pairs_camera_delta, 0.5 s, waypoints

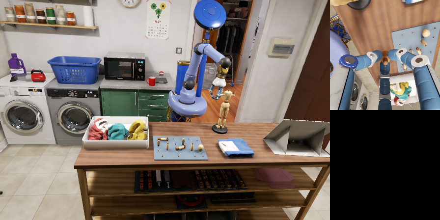R 367 -92 1443, -14 90 42, -61 26 -75, 10, tips 0 -13 146, 13 7 146, -10 6 146. Base. Camera 860, 7 -90 -44

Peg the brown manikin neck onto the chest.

position x=+89 y=-77 z=+34 rotation rx=+2.4 ry=-6.7 rz=-3.4 grip=-10 thumb thumb_x=+0 thumb_y=+6 thumb_z=-3 index index_x=-8 index_y=-5 index_z=-4 middle middle_x=+8 middle_y=-4 middle_z=-4 | base forward=+0 left=+0 turn_left=+0.0
